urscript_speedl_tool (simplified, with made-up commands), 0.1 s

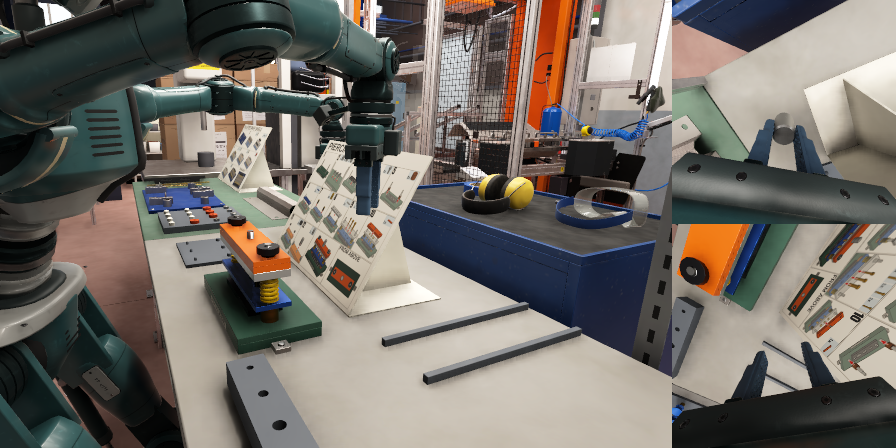R 52 139 659, 0 100 0, 31 0 95, 46. L -7 203 1163, 0 100 0, -20 0 -98, 27. Base. Camera 337, 0 25 97, 100 -1 0

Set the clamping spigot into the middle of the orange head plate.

right: speedl(in_tool([0.000, 0.000, 0.000, 0.00, 0.00, 0.00]), a=5)
right: rq_move(148)
left: speedl(in_tool([-0.001, 0.002, -0.235, 0.00, 0.00, 0.00]), a=5)
left: rq_move(222)
set_base([0.000, 0.000, 0.00])
